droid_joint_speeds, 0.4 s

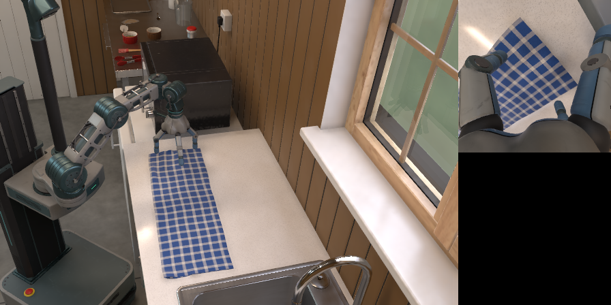R joints 19 -92 43 48 71 89 -42, 411 346 67, 0 -2 -100, 71 71 -1, 137, tips 0 -78 158, 124 0 138, 0 78 158, -124 0 138. Torso joints 528. Camera 1322 -915 1250, -37 70 -61, 87 50 5

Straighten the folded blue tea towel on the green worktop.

[0.06, -0.19, 0.28, -0.31, -0.02, 0.01, 0.20, 0.14, 0.000, 0.000, 0.000, 0.000, 0.000, 0.000, 0.000, 0.000, 0.000, 0.000, 0.000, 0.000, 0.001]
